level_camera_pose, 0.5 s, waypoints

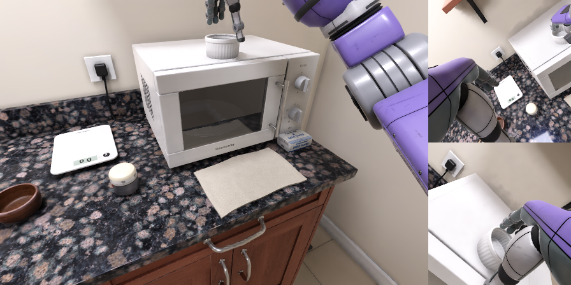R 24 63 543, 5 97 25, -51 -19 84, 96, tips 15 -12 123, 21 105 124, 4 106 126, -12 107 122. L -114 -117 222, 0 100 0, 42 0 -91, 96, tips 15 12 123, 21 -106 124, 4 -106 125, -13 -107 122. Camera 411, 0 56 83, 100 0 0
R506516386505597525449481584096t500500500i500500500m500500500r500500500 L471471305500600500542500409096t500500500i500500500m500500500r500500500

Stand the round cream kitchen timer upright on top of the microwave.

R496519361503597523444483581088t500508502i500494502m500498500r500496500
